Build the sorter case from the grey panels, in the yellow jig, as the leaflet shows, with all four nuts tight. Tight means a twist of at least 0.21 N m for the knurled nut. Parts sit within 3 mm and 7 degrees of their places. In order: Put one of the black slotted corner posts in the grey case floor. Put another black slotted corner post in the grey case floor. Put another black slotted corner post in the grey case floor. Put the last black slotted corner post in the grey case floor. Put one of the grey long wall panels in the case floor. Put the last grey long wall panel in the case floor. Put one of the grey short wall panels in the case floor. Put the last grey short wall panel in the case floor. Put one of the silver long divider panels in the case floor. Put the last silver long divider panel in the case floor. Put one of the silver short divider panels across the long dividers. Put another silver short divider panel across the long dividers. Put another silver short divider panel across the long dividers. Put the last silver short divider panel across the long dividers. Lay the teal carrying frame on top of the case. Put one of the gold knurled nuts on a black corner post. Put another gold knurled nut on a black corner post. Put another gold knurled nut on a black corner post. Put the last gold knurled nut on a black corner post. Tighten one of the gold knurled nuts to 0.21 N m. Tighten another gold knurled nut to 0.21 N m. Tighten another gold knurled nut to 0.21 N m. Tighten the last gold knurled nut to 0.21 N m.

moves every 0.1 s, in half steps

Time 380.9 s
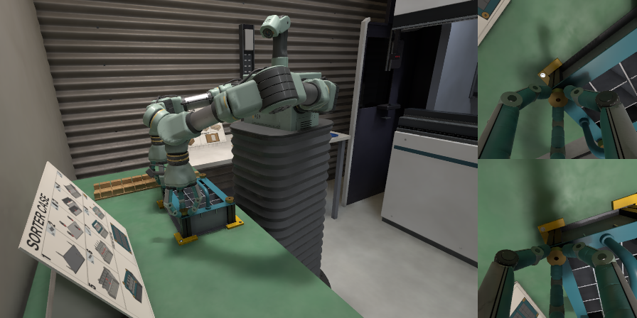C519 R429595472499600500590501456021t500480646i515507645m483508645e417536542 L458596419500600499476501597021t500519645i515491645m483492645e522510405

R503496501500648500500 L505496504500642500500
R503494501500648500500 L505496504500642500500
R503494501500648500500 L505496504500642500500
R501494502500622500500t501515493m519486487 L504496502500642500500
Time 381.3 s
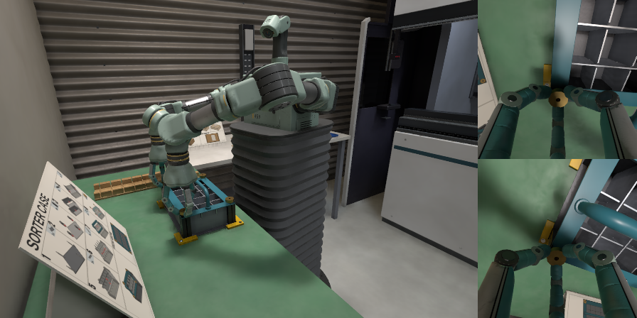C519 R429595473500600500528500404021t500481646i515508645m483508646e418543541 L458596419499600500552501585021t500519645i515491645m483492645e522508405

R501494502500578500500 L504496502500642500500
Rt501512495i485495493m517488490 L504496502500618500500
Rt501509496i489497495m514489492 L504496502499576498500i485515489m516512490
R502496503500504500500t501509496 Lt500487494i488513492m513510493
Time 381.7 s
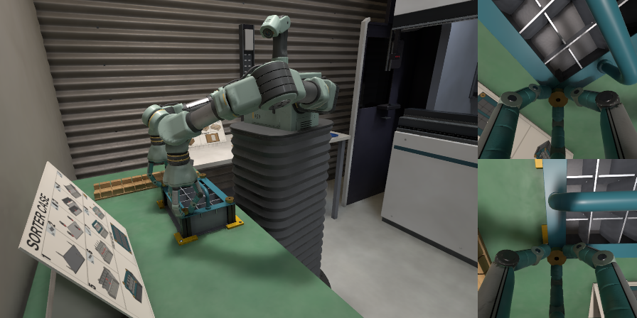C519 R429595473500600501495501400021t500481646i515508646m483508646e419545541 L458596419499600500594501533021t500519645i515491645m483492645e522507405

Rt501509496 Lt499485493i486514490m515511491
Rt501509496 L504496502500504500500t499484492i484514489m516512490
Rt501510496i487496494m515489491
Rt501512494i485494492m517488489
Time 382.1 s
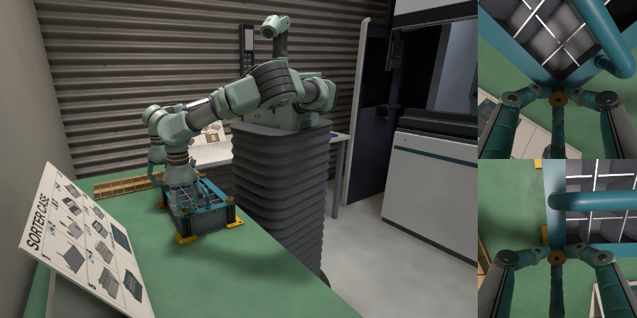C519 R429595473500600501494501400021t500481646i516508646m483509646e419545541 L458596420500600500596500528021t500519646i516492645m483492645e521507406

R504496502500498500500t501510496i488495494m514490492 L504496502500498500500t500488494i488511492m513509493
R504494502500488500500t500503499i496498499m505496498 L505496501500488500500t500496498i496504498m504503498
R502494503500472500500t500499500i501500500m499500500 L504494500500472500500t500501500i501500500m499500500
R502494503500436500500t500498500i502501500m498501500 L504494500500436500500t500502500i502499500m498499500
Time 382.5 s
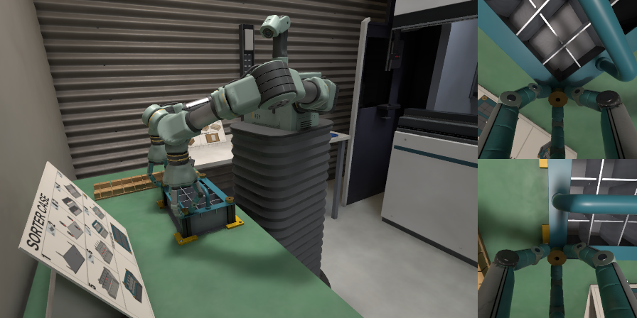C519 R429595473500600501503501400024t500480646i517509646m481509646e419545541 L458595419500600500593500536024t500520646i517491646m482490646e521507405

R504494502500398500500t500497500i503501500m498501500 L504494500500402500500t500503500i502499500m497499500
R504494502500372500500t500496500i504502500m497502500 L503496501500376500500t500504500i503498500m497499500
R503496501500360500500t500493500i507505500m494505500 L503496501500366500500t500507500i507495500m494496500
R501498502500356500500m494505499 L503496501500362500500t500506501
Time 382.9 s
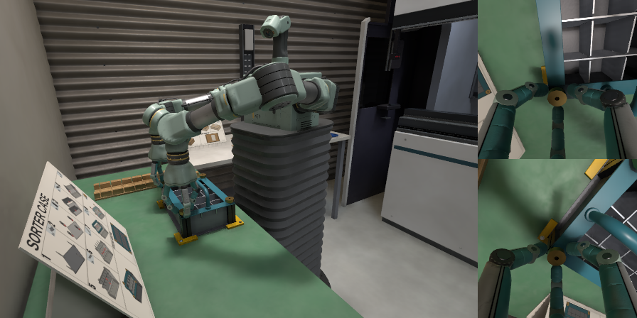C519 R429595473500600501566501425036t500474646i522512646m477512646e417539541 L458595419500600500551500586035t500526646i522488646m477488646e522508405

R500498500500356500500t500496500i505503500m496503500 L503496501500360500500m496497501
R503496501500356500500 L503498501500360500500t500502501
R503496501500354500500 L504498502498360501500
R503496501500354500500i501501500 L504498502498360501500t500501500m500499500
